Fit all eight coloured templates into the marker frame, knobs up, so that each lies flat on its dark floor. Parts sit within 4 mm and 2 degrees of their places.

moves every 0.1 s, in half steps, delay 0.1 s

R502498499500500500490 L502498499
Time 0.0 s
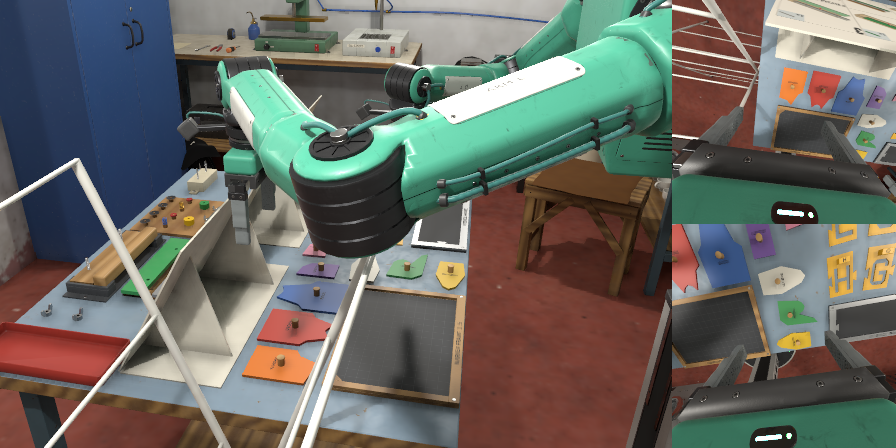C527 R535632552500600500522500598110e606590610 L469610465501600500522500598110e504558378

R504508499 L509494498
R506524502500500500466 L520484502
R510550503 L541472503
R513576504500500500474 L559458506
R515594504 L573450508
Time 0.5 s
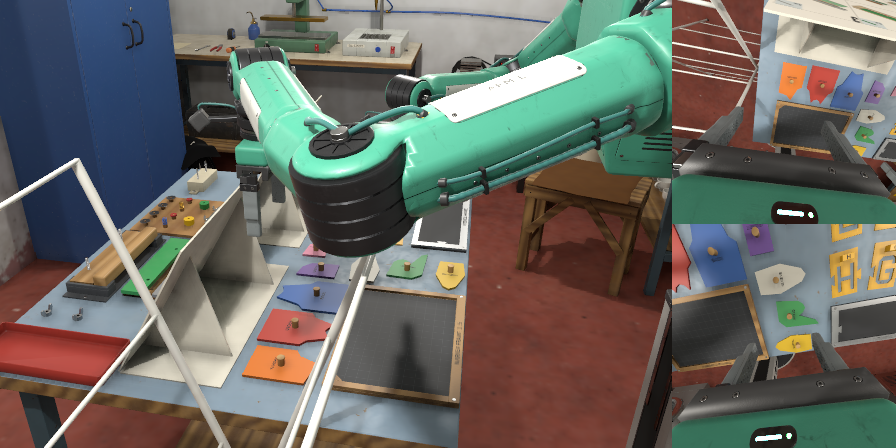C527 R536640552501600500522500598066e608590610 L475606465500600500522500598110e504557377

R517602505502502501481e525526484 L581444508
R513598504e522528481 L585440509
R512586503e516524482 L585440509
R508568502e511518484 L584442511e487464509
R504548499e503516488 L584442511e487450511
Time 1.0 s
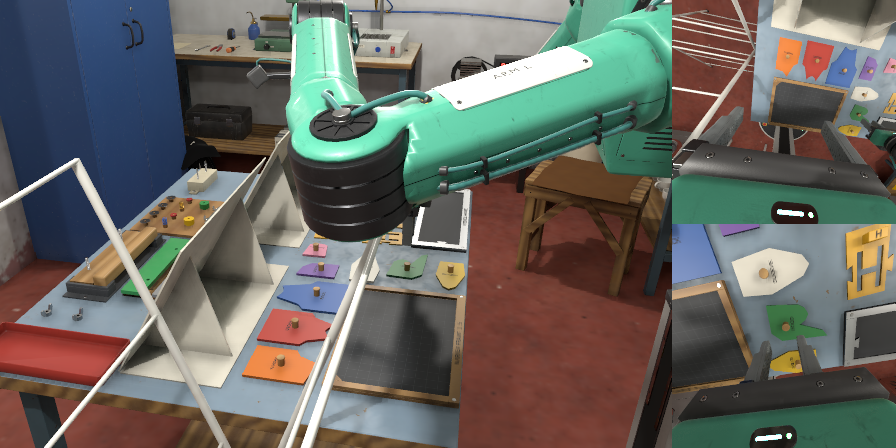C527 R539664554501600501523499597036e614596606 L495593468500600500522500598110e504552376

R502528499 L585440509e485438515
R502510499 L585442509e486438519
L583444509e488450521
L578446510e489458526
L562456507e492448523
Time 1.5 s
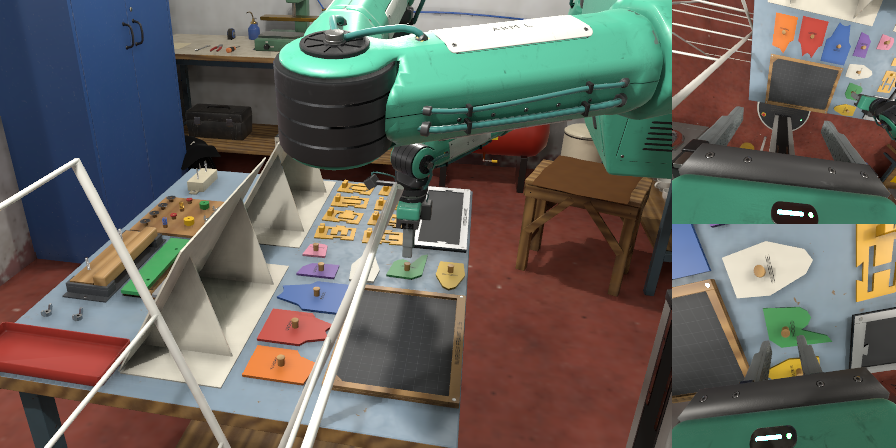C527 R540672554501600501523499597036e615599605 L519576471500600499522501598110e500537381

L544470506e496450515
L524484503
R501498498 L511492499
hold
hold
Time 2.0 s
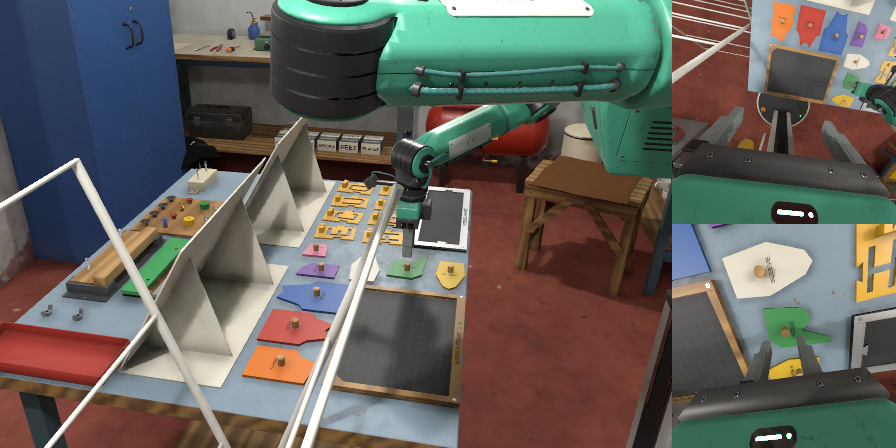C527 R539671554501600501523499597036e615599605 L527570472501600499522501598110e499528385

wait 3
R503496497 L505498497
hold
R502498499 L503498497
hold
hold
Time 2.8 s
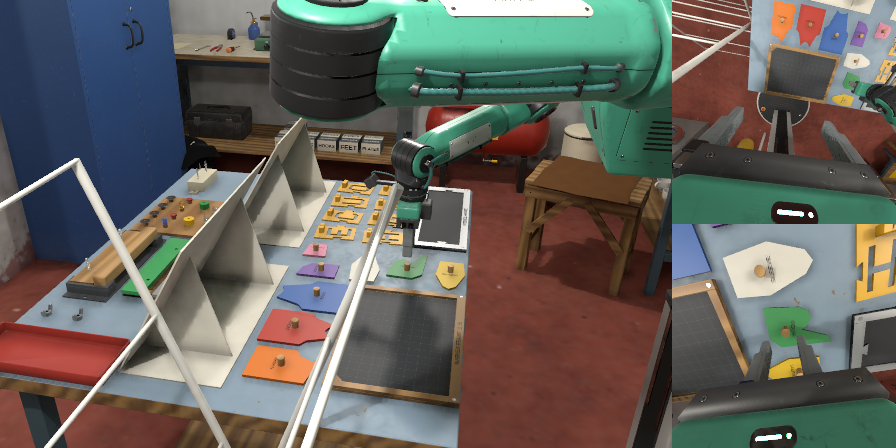C527 R539671554501600501523499597036e615599605 L527570472501600499522500598110e499528384

R502510501
R500526500
R500536500
R500538500
R502536499
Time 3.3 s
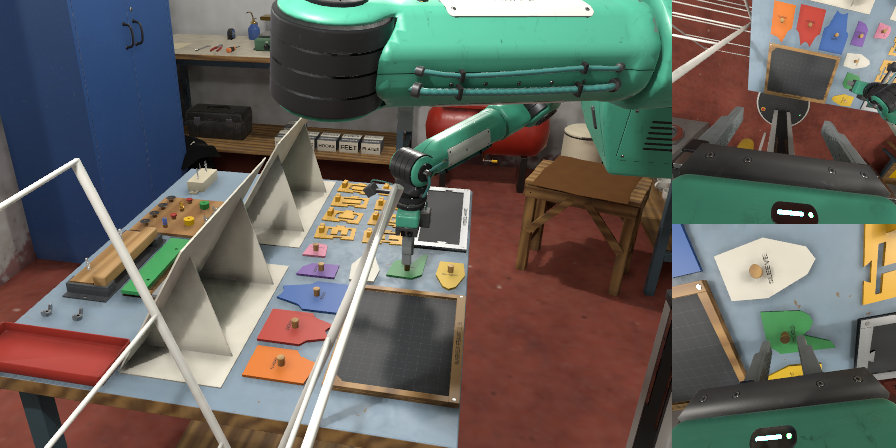C527 R539677554501600501523499597036e615600604 L527570472501600499522500598110e499528384

R502528499
R501514498
hold
hold
R502498499499500502464
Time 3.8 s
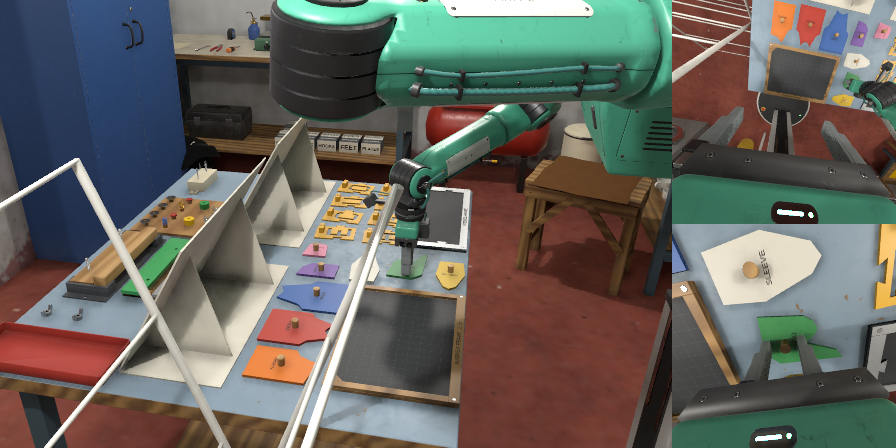C527 R539683554501600501523499597036e614602602 L527570472501600499522500598110e499528384

hold
hold
hold
R501496498
R501488498
R502476499
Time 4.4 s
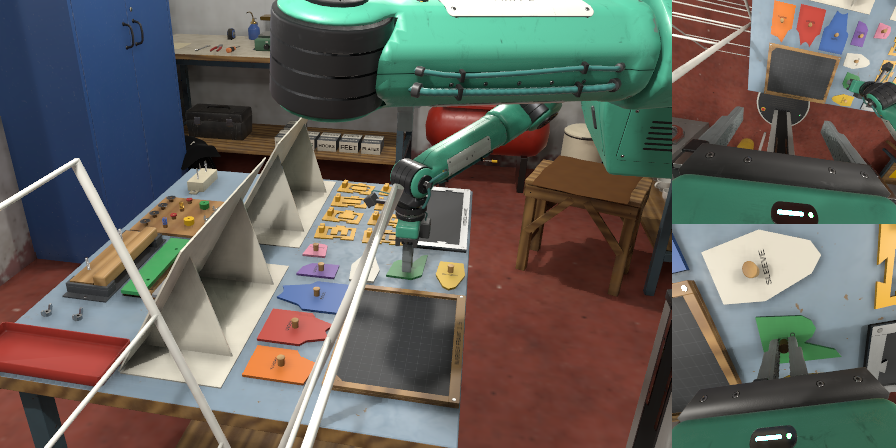C527 R539683554500600500523500597013e615602602 L527570472501600499522500598110e499528384

R502464499
R502456501e500492506
R502460501
R502472499
R501484498
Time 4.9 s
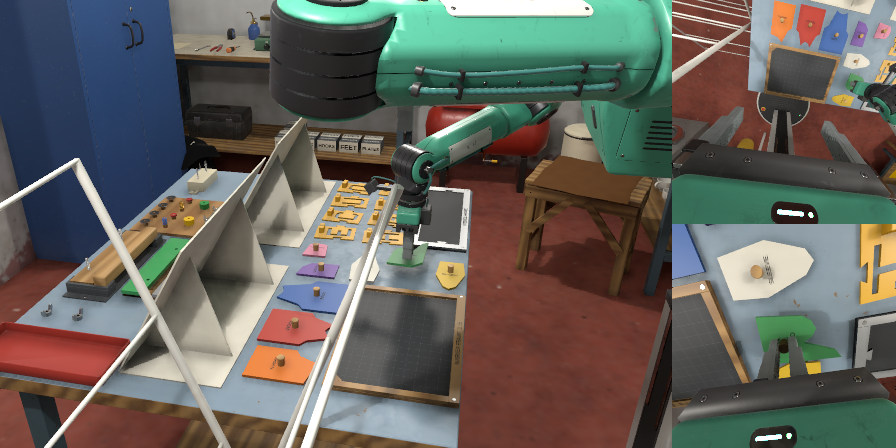C527 R539675554500600500523500597013e616599604 L527570472501600499522500598110e499528384

hold
hold
hold
R496498484500508500500
R491498466500518500500
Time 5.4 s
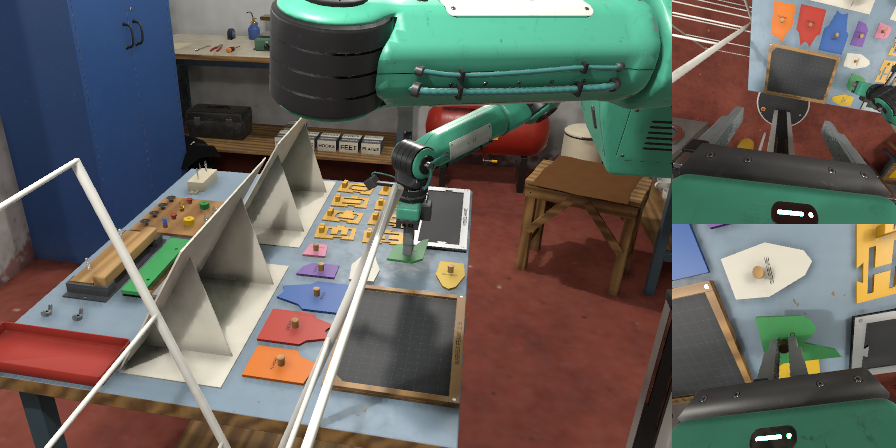C527 R539672554500600500523500597013e615599605 L527570472501600499522500598110e499528384

R481498441500528500500
R472498423500538500500
R467496410500544500500e459558424
R466496401500548500500e458560411
R467498401502550501500e454550412
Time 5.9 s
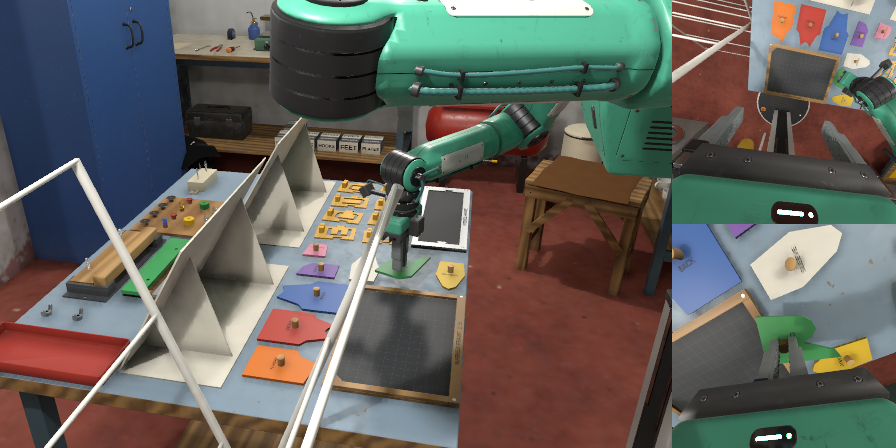C527 R532672535501600500554500584013e608609592 L527570472501600499522501598110e499528384

R466498401502550501500e439530429
R466498401500548500500e424508445
R466498401500550500500e419500448
R466498401499550502500e425500441
R467498401499548502500e425496441
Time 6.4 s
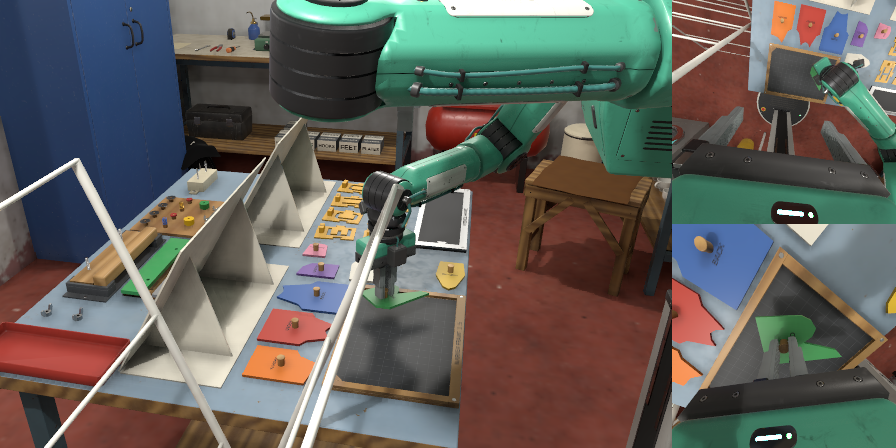C527 R522672508501600501586498550013e591616573 L527570472501600499522500598110e499528384

R467496401500550500500e421486442
R467496403500550500500e427486434
R466498405498548501500e435486428
R468500408498546501500e449490421
R472508415500542500500e455488423
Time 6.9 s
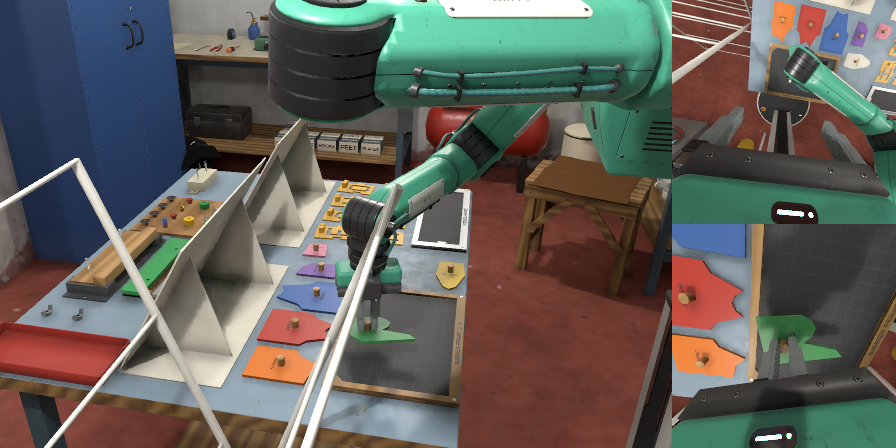C527 R512673482501600501600499507013e572614556 L527570471501600499522500598110e499528385

R476516425500538500500e462488427
R483524451499526502500
R492524477499514502500
R500516494
hold
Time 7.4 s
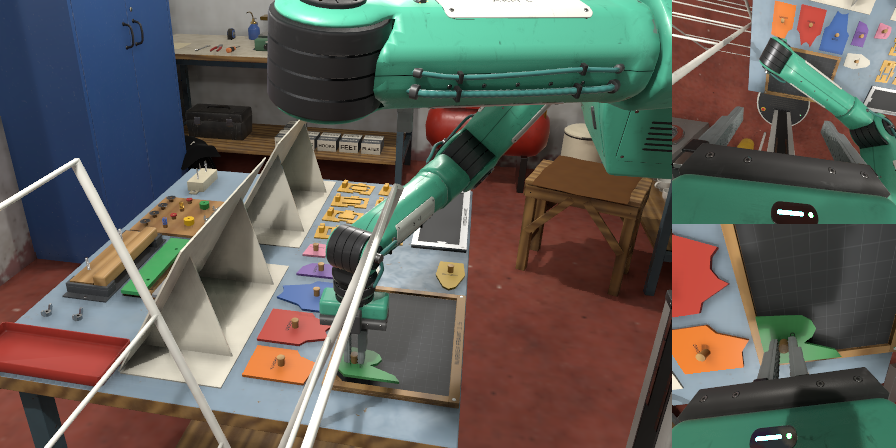C527 R507678467501600501598499482013e564612540 L527570471501600499522500598110e499528384

R504498501
hold
hold
hold
R501498502
R501496504
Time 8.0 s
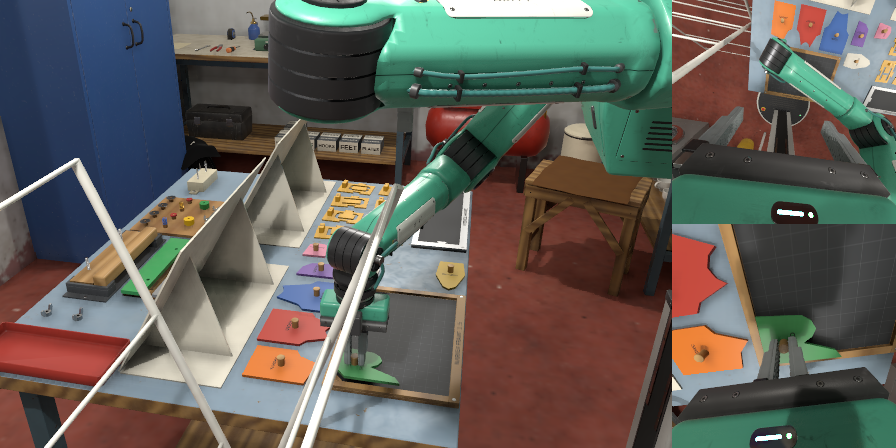C527 R507678467501600501598499482013e565612539 L527570471501600499522500598110e499528384

hold
hold
hold
R502502501
R504506501
R504508501
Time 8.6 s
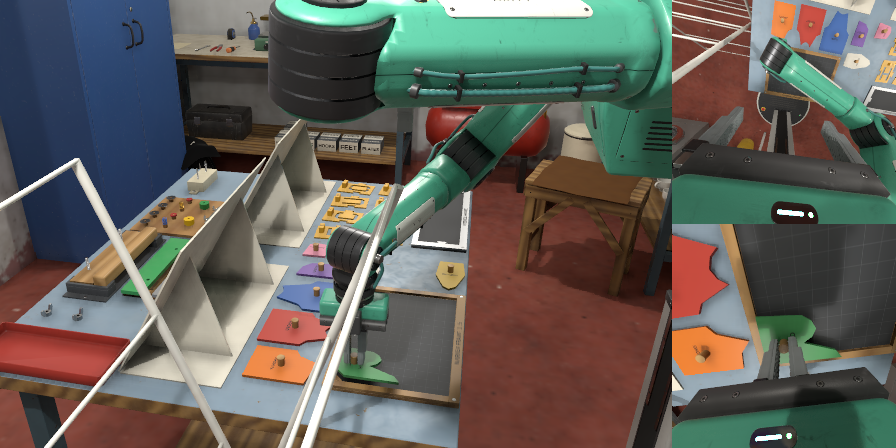C527 R507678468501600501598499482013e565612539 L527570471501600499522500598110e499528384

R504508501e491494504
R502506501e486488506
R499506502e486488504
hold
R500500500
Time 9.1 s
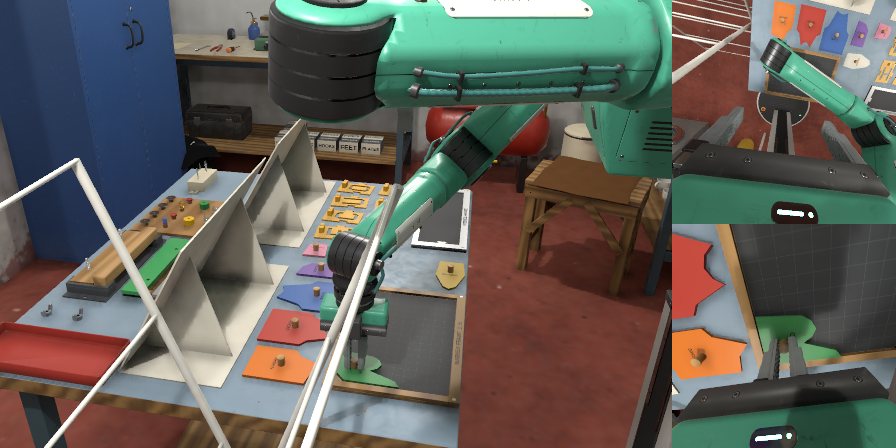C527 R507681468501600501598499482013e563611540 L527570471501600499522500598110e499528384

R500500500
R500500500
R500500500
hold
hold
hold
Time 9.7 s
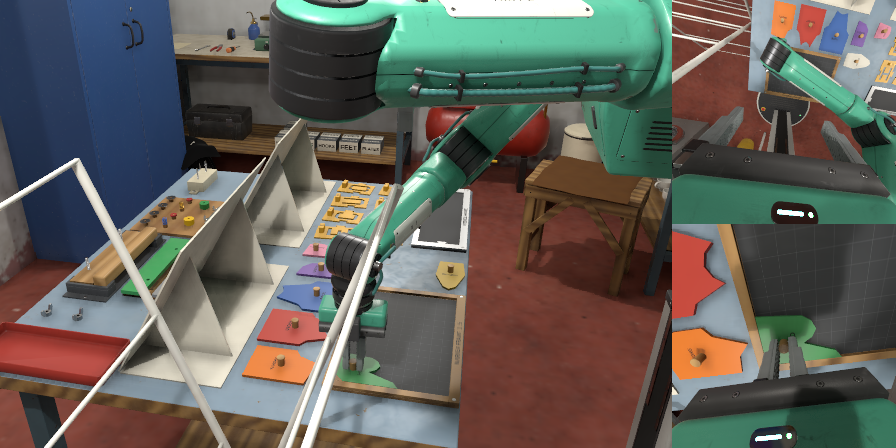C527 R506681468501600501598499482013e562610540 L527570471501600499522500598110e499528384

R502500501500500500523
hold
hold
hold
hold
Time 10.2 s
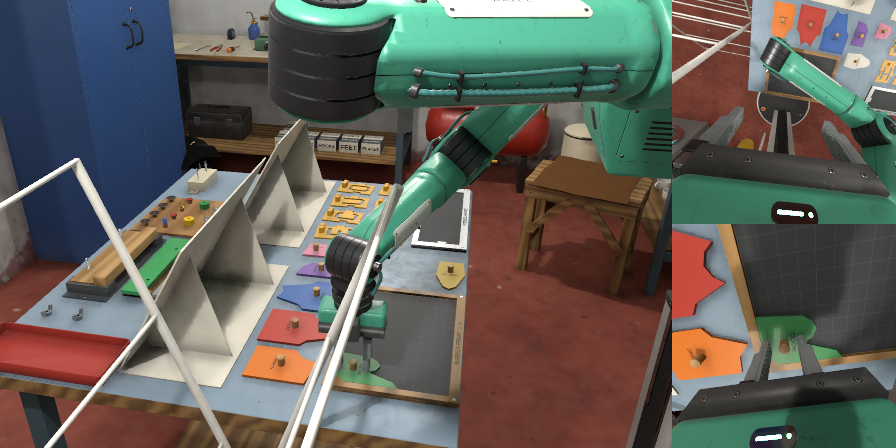C527 R506682468501600501598499482036e562611540 L527570471501600499522500598110e499528384

hold
R502482501
R499466504500496500500
R485456523500478500500
R469456543500458500500
R456470560498442499500
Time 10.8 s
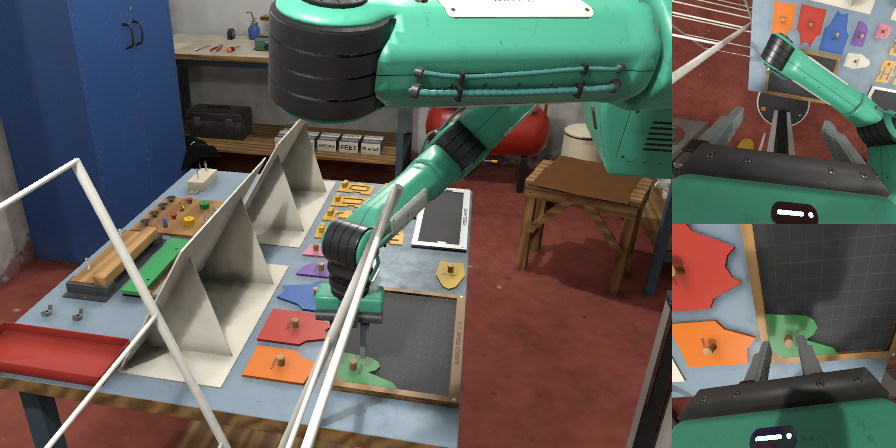C527 R504675470501600501600499493036e560608543 L527570471501600500522500598110e499528384

R447486570498432499500
R438494578500424500500e470460539
R436496580500420500500
R439498576498422499500
R445498572498428499500
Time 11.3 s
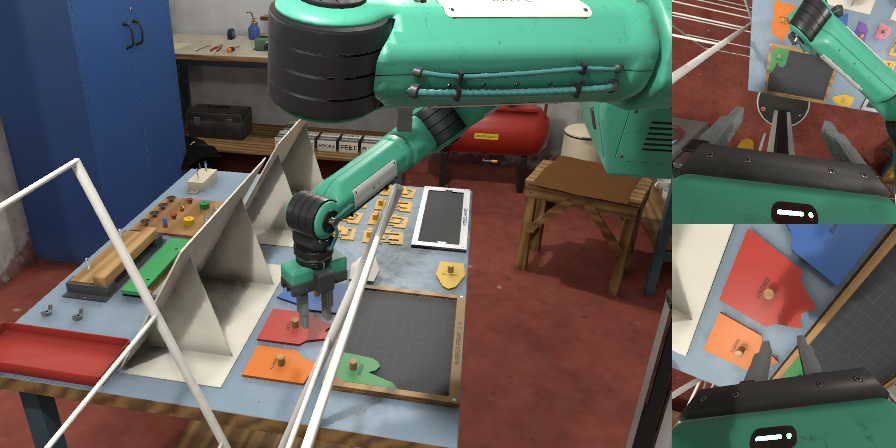C527 R488672490501600500582499557036e552598555 L527570471501600499522500598110e499528384

R459498557500444500500
R473498536499462502500
R489498516499482502500
R498498506500494500500
hold
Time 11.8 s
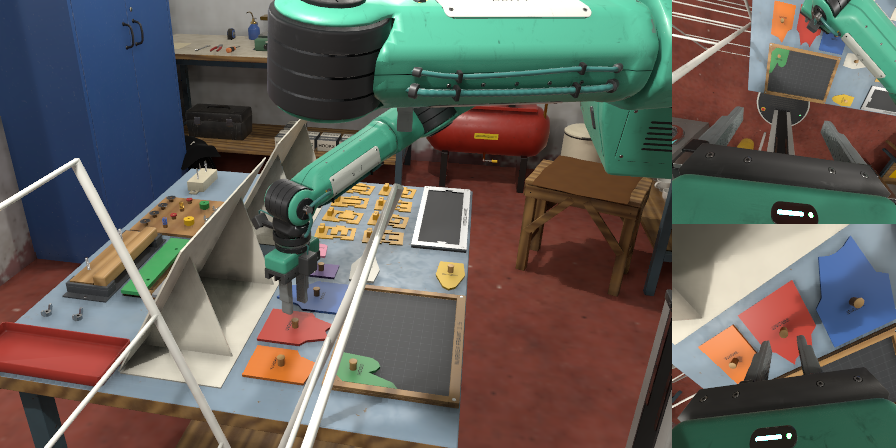C527 R479672501501600500555500583036e548591559 L527570472501600499522500598110e499528384

hold
hold
hold
R502510501
R502524501
R502534499
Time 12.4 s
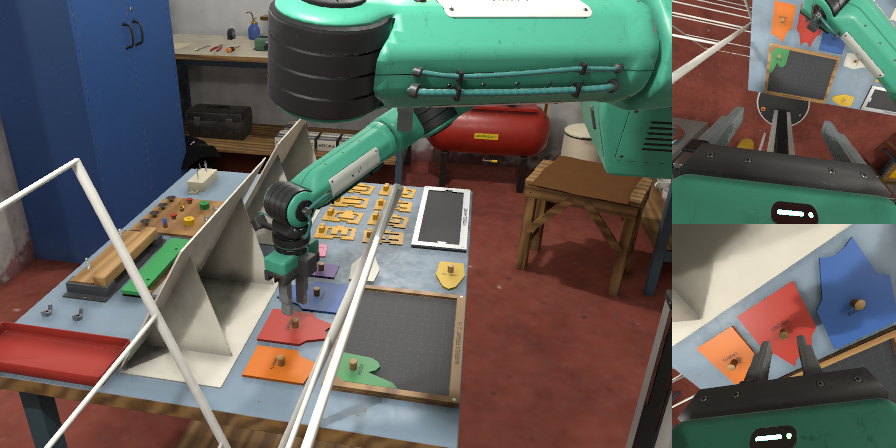C527 R479674501501600500555500584036e547591559 L527570471501600499522500598110e499528384

R500536500501502502500
R502534501
R504526501
R502514501
R502502501
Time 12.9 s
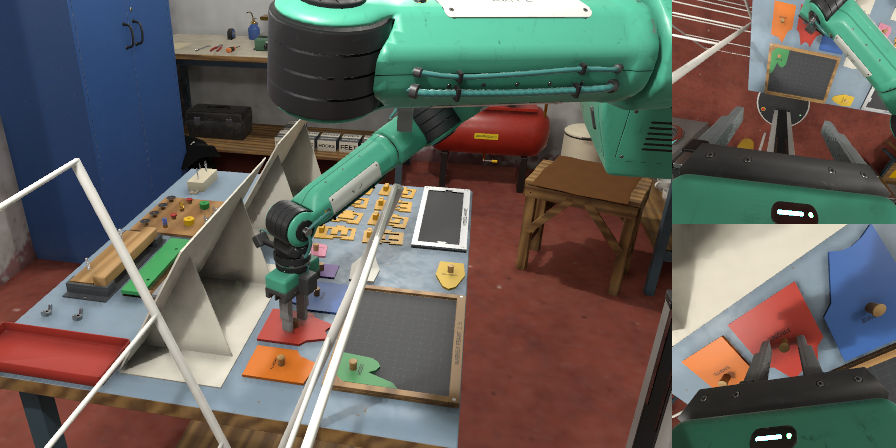C527 R479682501500600501556499583036e548594554 L527570471501600499522500598110e499528384

hold
R504498501500500500464
hold
R502498501
hold
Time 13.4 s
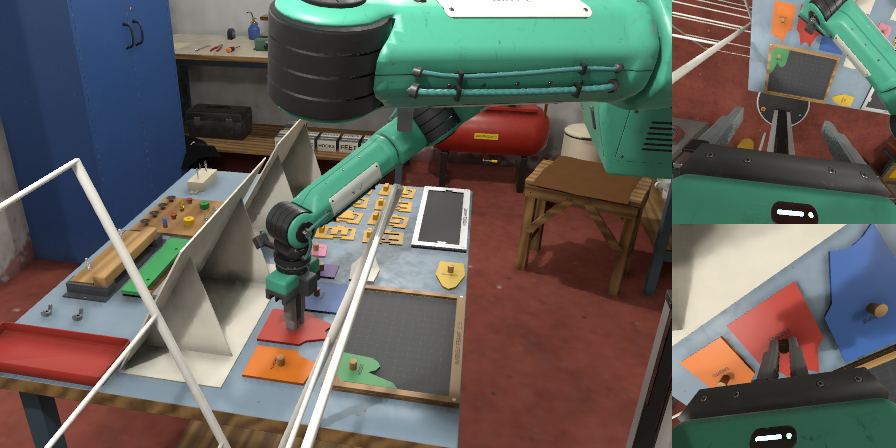C527 R479683501500600501555499583013e548594554 L527570471501600499522500598110e499528384

R502496501
R502488501
R502476501
R502462501
R504454501e498492514
R504460501
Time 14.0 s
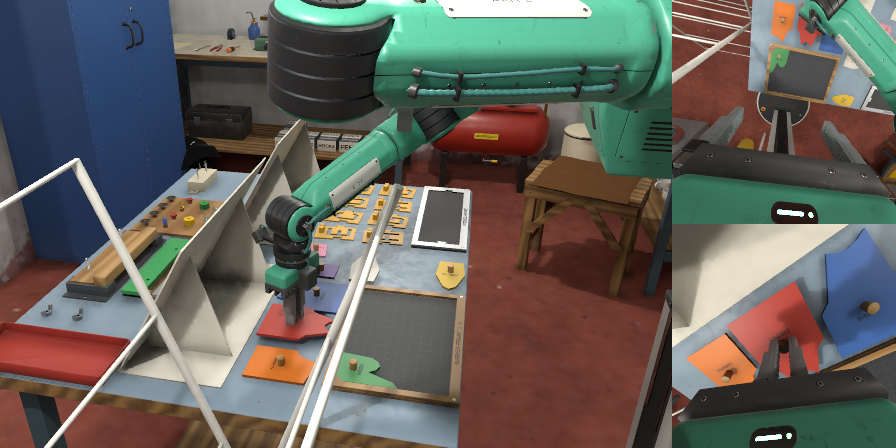C527 R479678501500600501556499583013e548592556 L527570471501600499522500598110e499528384

R504472501
R502484501
hold
hold
R510496494500512500500
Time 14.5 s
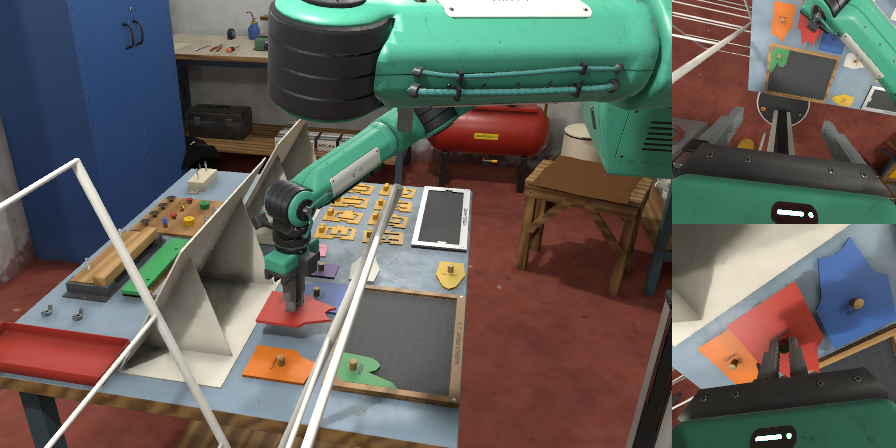C527 R479672501500600501556499583013e548591559 L527570471501600499522500598110e499528384

R520496489500530500500
R533498480500550500500
R545498473500568500500
R550498468500580500500
R555498468500588500500e534540491
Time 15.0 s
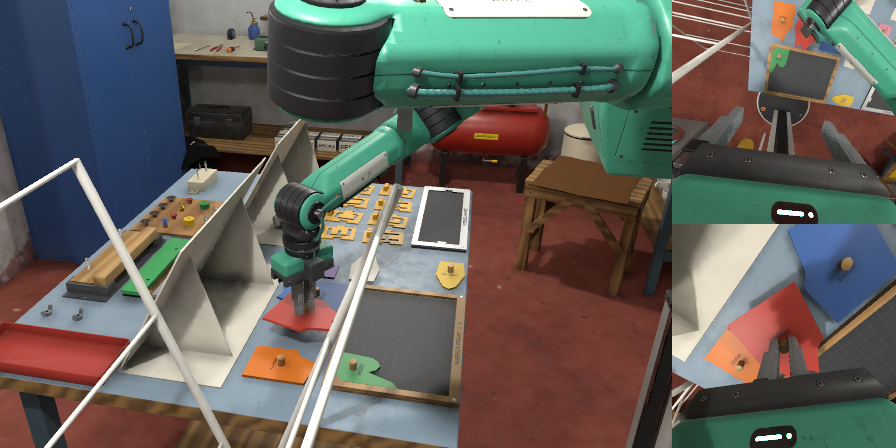C527 R485672497500600500581499559013e551595559 L527570471501600499522500598110e499528384

R555498466500590500500e539544486
R555498466500590500500e540542484
R555498466500590500500e539542480
R555498466500590500500e542542476
R555498466500590500500e545544471
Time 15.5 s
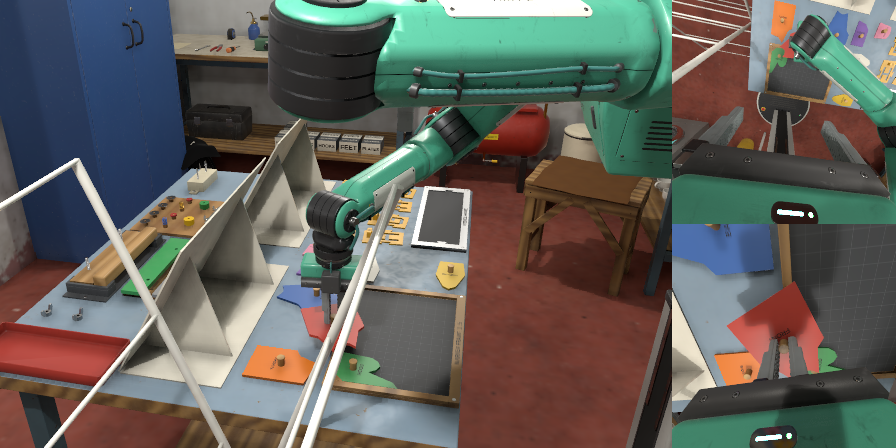C527 R499672488501600500598499479013e561606556 L527570471501600499522500598110e499528384

R555498466500588500500e536532477
R555498466502590501500e520518487
R555498466502590501500e512510493
R555498466501590498500e510508494
R555498466499590498500e503502497
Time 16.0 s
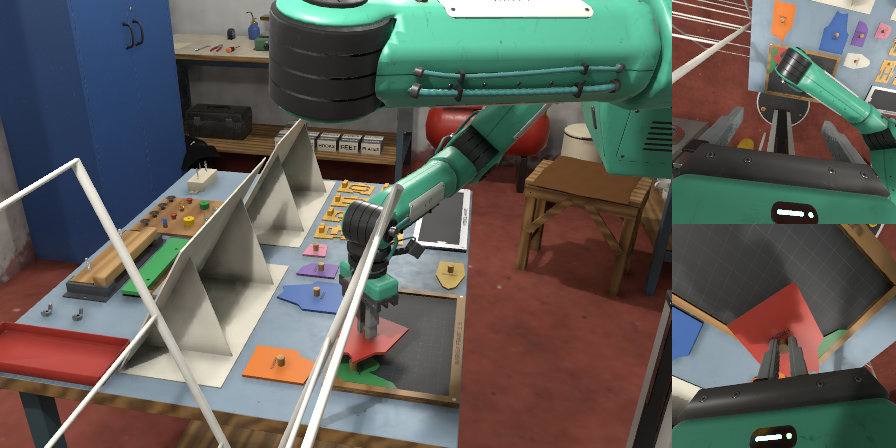C527 R514672478500600500548500413013e570614552 L527570471501600499522500598110e499528384

R555500466500590500500e501500496
R557502466500590500500e504504495
R552508469501584498500e503504490
R547516472501576498500e503504490
R533524480500552500500e498500493
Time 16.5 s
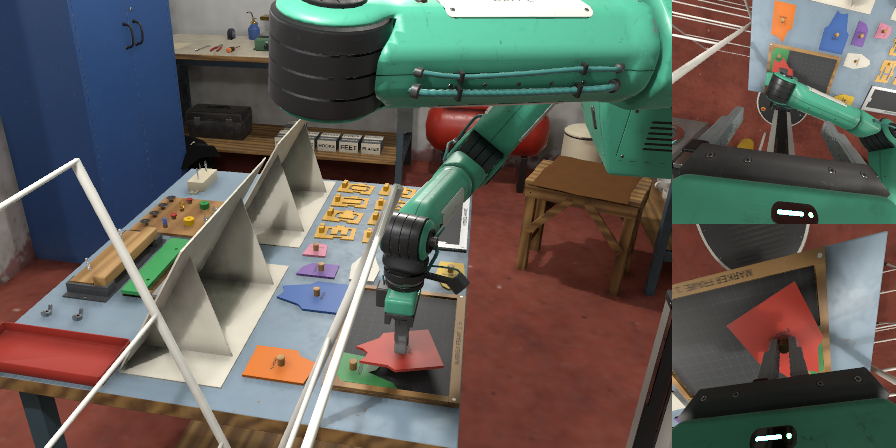C527 R528673469501600500468500405013e572615550 L527570471501600499522500598110e499528384

R517526490500526500500e500502494
R507516498500510500500e501502496
hold
hold
R502498501
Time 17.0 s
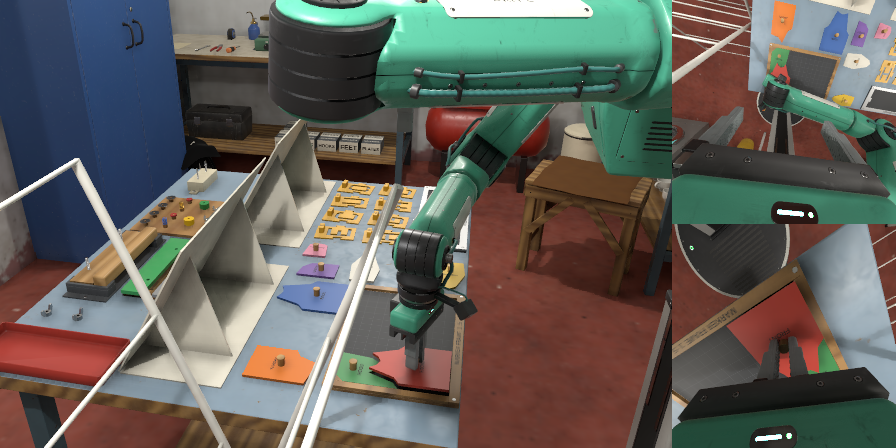C527 R533678466501600500445501416013e573616549 L527570471501600499522500598110e499528384

hold
R502500501498502499500
R504504501
R504506501
R502506501
R502508501
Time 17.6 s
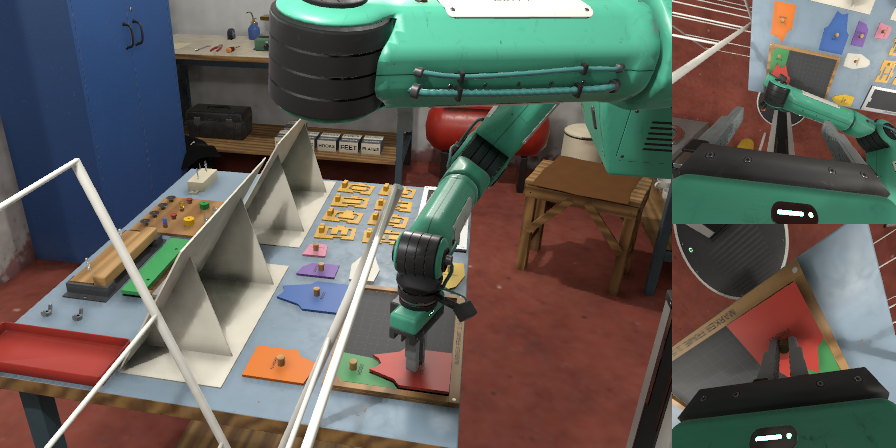C527 R533680466501600499444500417013e573616549 L527570471501600499522500598110e499528384

R502508501
R504504501
R504502499
hold
hold
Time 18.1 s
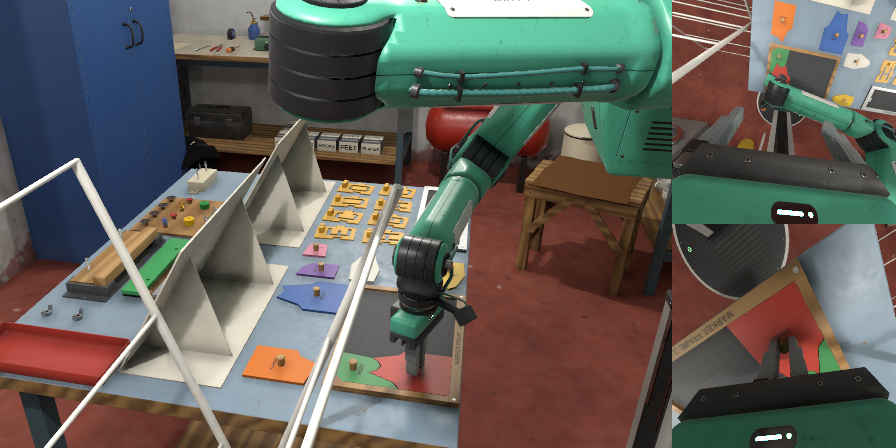C527 R533681466501600500444500417013e574617549 L527570471501600499522500598110e499528384

hold
R502498501500500500523
hold
hold
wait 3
R504482501
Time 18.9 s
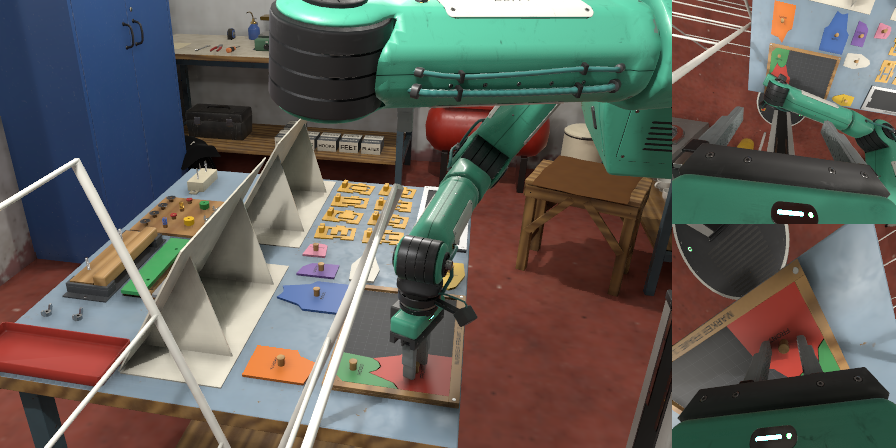C527 R533681465501600500445500417036e574617549 L527570471501600499522500598110e499528384

R505466505
R511456528500492500500
R518454553500484500500
R527470574500476500500
R534488586500472500500
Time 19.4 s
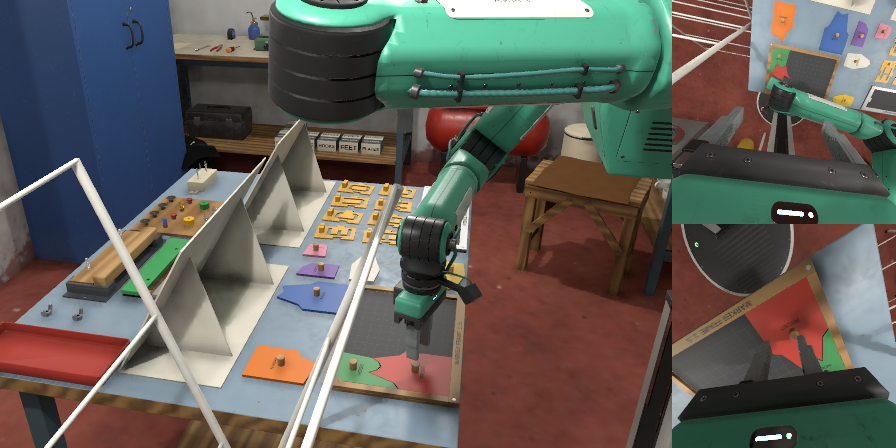C527 R535673471501600500449500414036e573615556 L527570471501600500522500598110e499528384

R535496597500470500500
R536498602500468500500
R538500602500466500500
R538500602500466500500
R536500602500468500500
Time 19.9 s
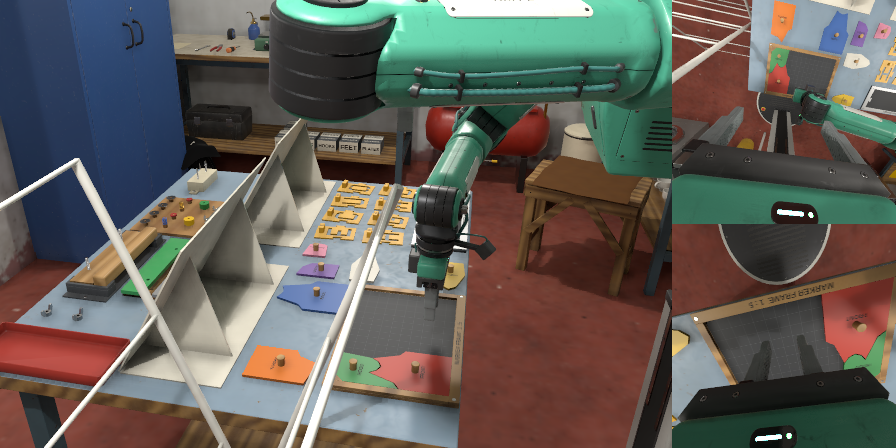C527 R544671497501600500477500403036e581607582 L527570472501600499522500598110e499528384

R536500600500468500500
R536498600502468501500
R538498602502468501500e542434578
R538500602500466500500
R536500600500466500500
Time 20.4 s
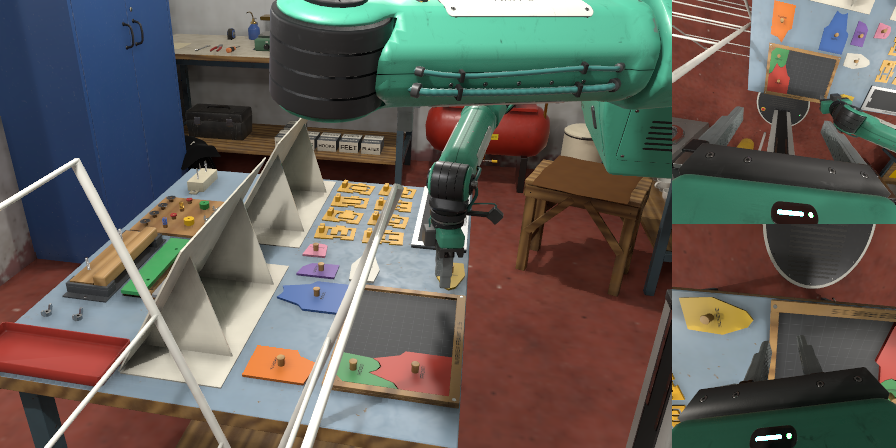C527 R554671525500600500508500400036e594591605 L527570472501600499522500598110e499528384

R534500595500468500500
R532498586500472500500
R525498565500480500500
R517498544500486500500
R509498519
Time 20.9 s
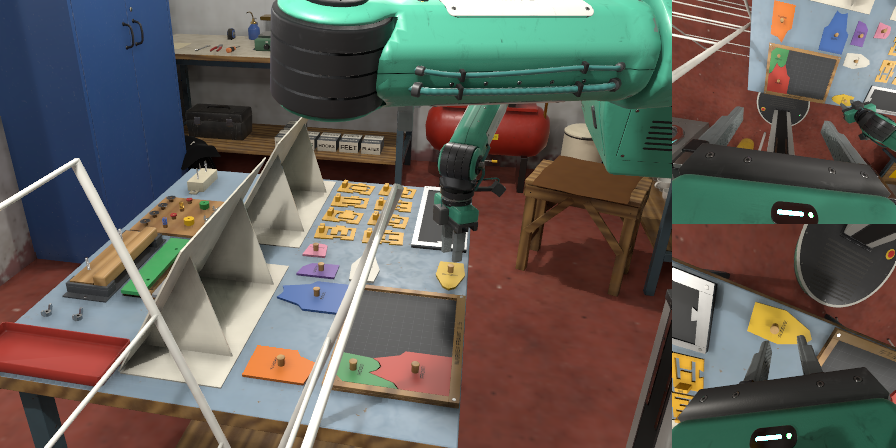C527 R563671549500600500534500406036e608575620 L527570472501600499522500598110e499528384

R503498505
hold
hold
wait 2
R501500496
R502500494
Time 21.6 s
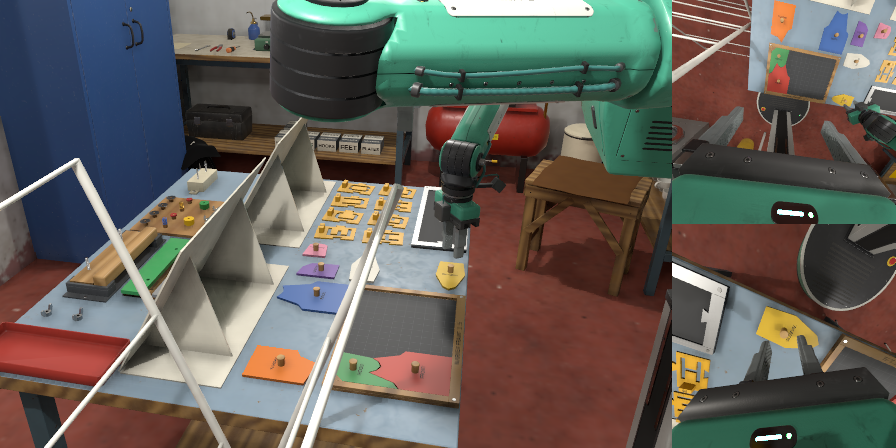C527 R563671552500600500537500407036e610573621 L527570472501600499522501598110e499528384

hold
hold
hold
R501510498
R501524498
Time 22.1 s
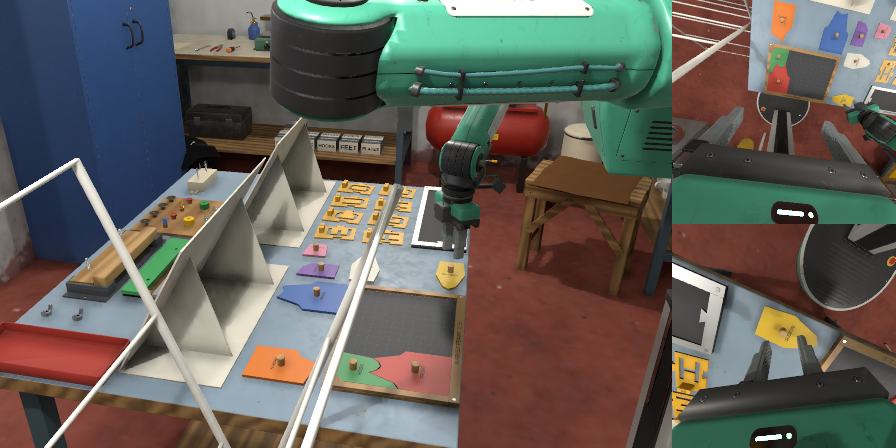C527 R563672552500600500537500407036e609574621 L527570472501600499522501598110e499528384

R500536500
R500540500e486516490
R501536498502500501500
R502526499
R503514497
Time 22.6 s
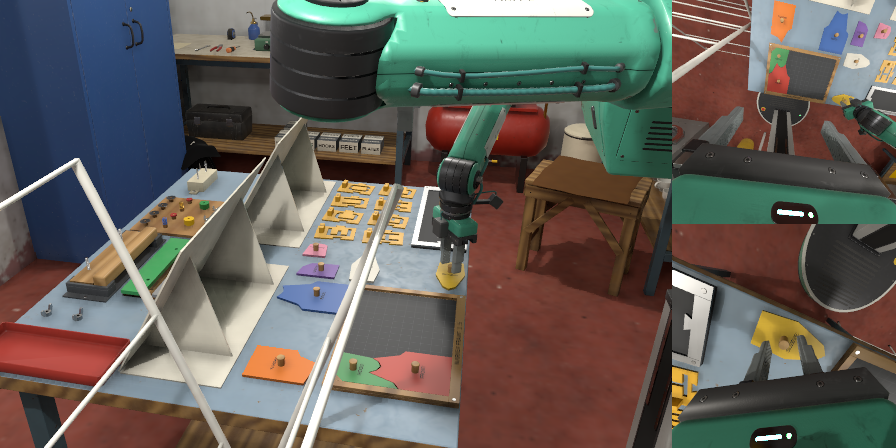C527 R563681552500600500537500407036e607578618 L527570472501600499522501598110e499528384

hold
hold
R502498499500500500464
hold
hold
hold
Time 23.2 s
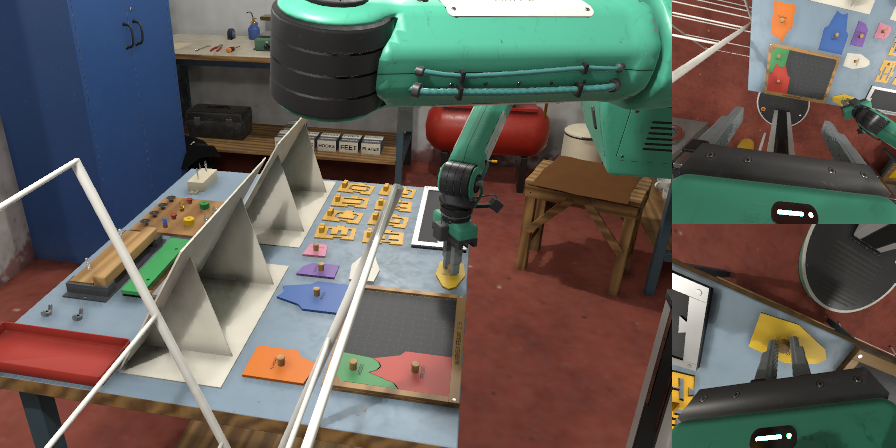C527 R563683552500600501537500407014e607579618 L527570472501600499522501598110e499528384

R501496498
R501488498
R501476498
R501464498
R502456499
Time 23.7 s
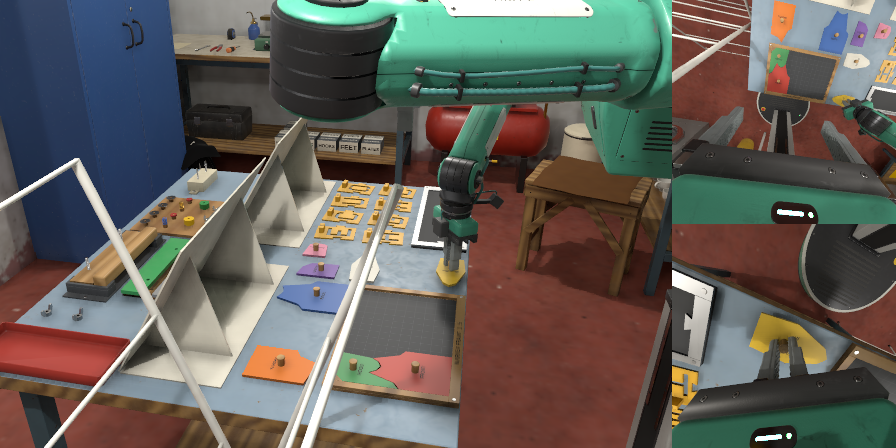C527 R563680552500600501537501407013e607578618 L527570472501600499522501598110e499528384

R502460499
R502472499
R502484499
hold
R501498498
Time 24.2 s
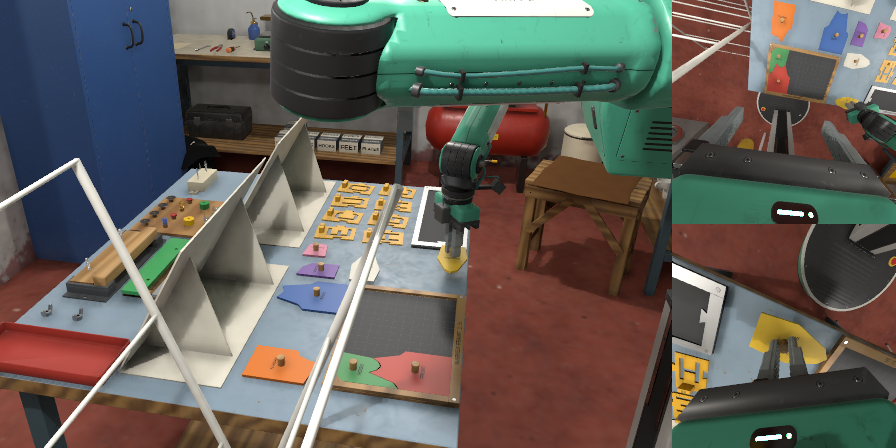C527 R563672552500600500537500407013e609574620 L527570472501600499522501598110e499528384

hold
R499498496500498500500
R492498485500492500500
R481498470500482500500
R465498448500468500500
R451500430500454500500e422530461
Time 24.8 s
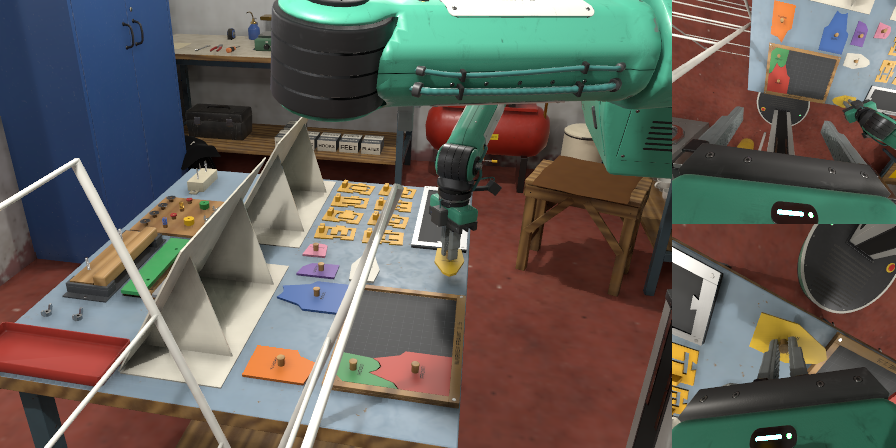C527 R560672548500600500546500411013e606576619 L527570472501600499522501598110e499528384

R443498415500446500500e406532451
R439498412500444500500e404530444
R440498410500444500500e405524440
R440496410499442502500
R441498413499442502500
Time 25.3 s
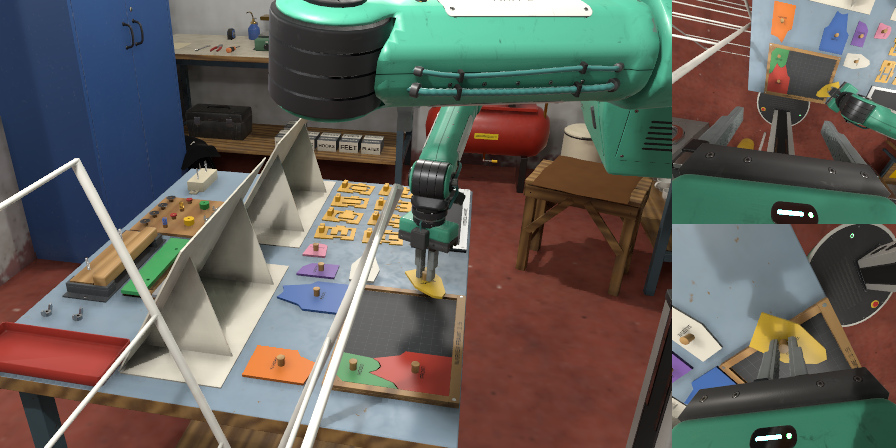C527 R543672525500600500584500446013e582584606 L527570472501600499522501598110e499528384

R439498412500442500500
R438498410500442500500
R438498412500444500500
R441498413500444500500
R444500418499446502500
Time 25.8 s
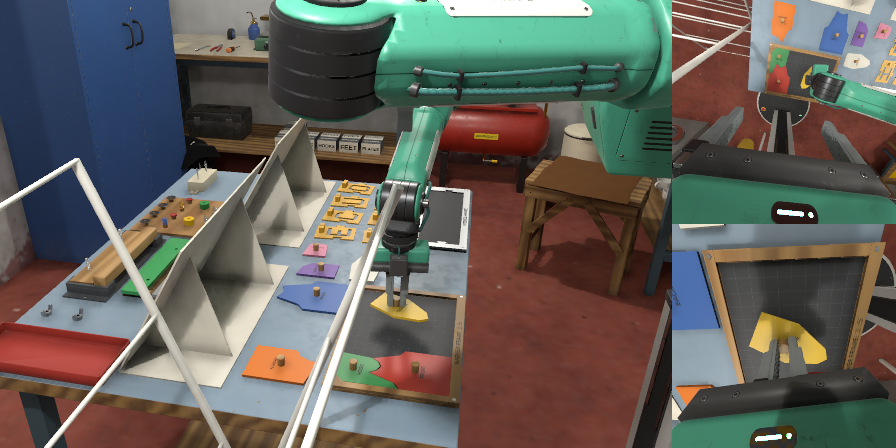C527 R526673501501600501600499497013e559586585 L527570472501600499522501598110e499528385

R447506423498450501500
R454516433498456499500
R469524456500470500500
R484526477499484502500
R496516493
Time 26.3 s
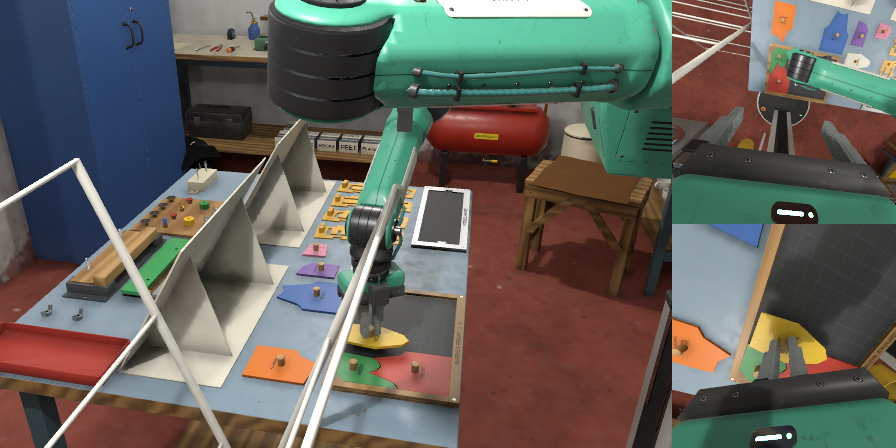C527 R514676485501600501594499534013e546586564 L527570471501600499522500598110e499528385

hold
R504498501500500500500
hold
hold
R499500502
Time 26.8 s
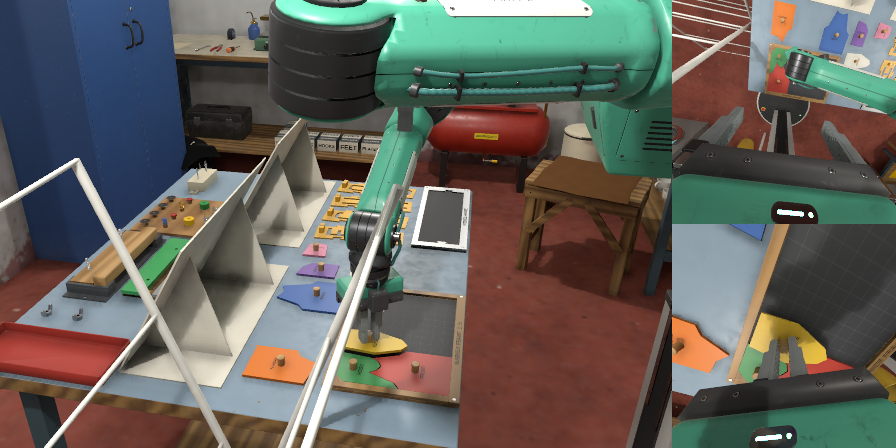C527 R514678484500600500593500537013e546587563 L527570472501600499522500598110e499528384

R499502502
R501504502
R502506501
R502508501
R502508501
